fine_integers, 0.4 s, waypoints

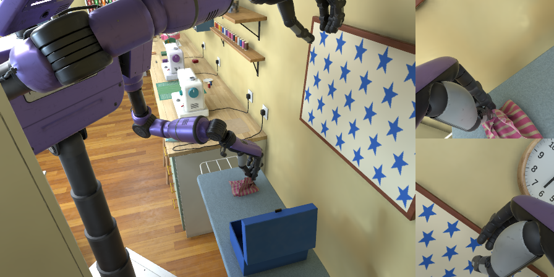R 790 508 1717, 37 37 -85, 60 60 53, 31, tips 26 54 218, 37 110 219, 7 110 219, -22 111 213, -48 114 191. L 537 597 944, 7 1 -100, -74 -67 -6, 0, tips 24 -78 216, 39 -92 221, 7 -88 219, -22 -88 213, -48 -92 191. Camera 1003 -496 1944, -47 70 -54, 85 52 -6
78951,50771,171655,10838,26174,7447,3069,2606,5351,21754,3663,11033,21931,681,11047,21947,-2178,11079,21311,-4818,11446,19143,53666,59698,94420,-28356,12642,-878,0,2426,-7786,21562,3865,-9159,22090,702,-8788,21934,-2221,-8840,21267,-4847,-9164,19097

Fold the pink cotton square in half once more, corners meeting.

78946,50789,171677,10840,26170,7445,3105,2608,5333,21754,3665,11029,21933,674,11116,21914,-2192,11042,21281,-4817,11387,19139,52743,63816,93442,-28110,14030,-3321,0,3064,-10634,20344,3494,-6870,21166,784,-7763,21496,-2221,-8856,21278,-4851,-9250,19099
